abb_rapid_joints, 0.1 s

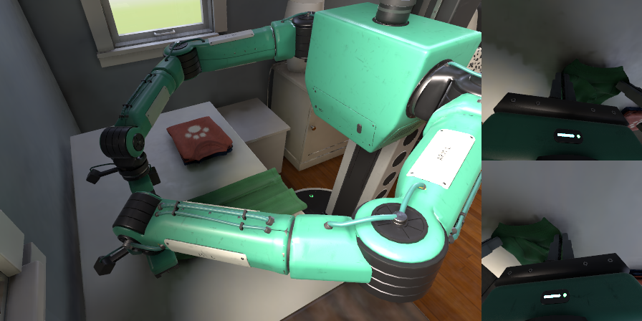R joints 82 23 -90 73 92 -79 51, 688 -81 42, -5 16 -99, -4 -99 -16, 5. L joints 88 20 -100 68 102 -76 44, 701 79 43, -8 -16 -98, -3 -99 16, 4. Torso joints 535. Base. Camera 711 434 628, -37 -64 -67, -87 50 0
T_ROB_R: MoveAbsJ [82.4,22.8,-90.2,72.9,92.4,-79.4,51.3], vmax, fine, tool0;
T_ROB_R: g_MoveTo 4.9;
T_ROB_L: MoveAbsJ [87.9,20.1,-99.7,67.9,101.7,-75.6,43.8], vmax, fine, tool0;
T_ROB_L: g_MoveTo 4.1;
Set_torso [535.0];
Set_base [0.0,0.0,0.0];

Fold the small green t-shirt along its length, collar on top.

T_ROB_R: MoveAbsJ [83.2,25.5,-90.6,79.4,87.9,-75.8,55.2], vmax, fine, tool0;
T_ROB_R: g_MoveTo 6.2;
T_ROB_L: MoveAbsJ [90.0,23.0,-101.1,75.2,97.3,-70.8,48.5], vmax, fine, tool0;
T_ROB_L: g_MoveTo 5.6;
Set_torso [533.9];
